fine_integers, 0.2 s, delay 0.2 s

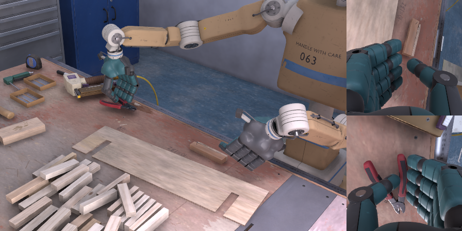R 493 -673 46, -7 0 -100, -99 10 7, 12, tips 0 -22 179, 43 16 183, 14 16 183, -14 16 183, -43 16 183. L 566 -50 105, -12 -68 -72, -89 -25 37, 9, tips 0 19 181, 43 -15 183, 14 -15 183, -14 -15 183, -43 -15 183. Camera 1590 529 886, -67 -55 -50, -65 76 3
49329,-67333,4636,20772,-22912,-767,1222,0,-2188,17935,4273,1613,18312,1424,1619,18314,-1424,1613,18312,-4273,1611,18311,56564,-5043,10545,20182,-13296,3885,862,0,1908,18066,4273,-1534,18333,1424,-1534,18333,-1425,-1534,18333,-4273,-1534,18333

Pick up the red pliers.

49386,-66999,4763,20737,-22967,-884,6,0,-12,16968,4273,636,17927,1424,641,17929,-1424,636,17927,-4273,635,17927,56584,-5057,10517,20185,-13296,3882,864,0,1845,18005,4273,-1504,18355,1424,-1504,18355,-1424,-1504,18355,-4273,-1504,18355
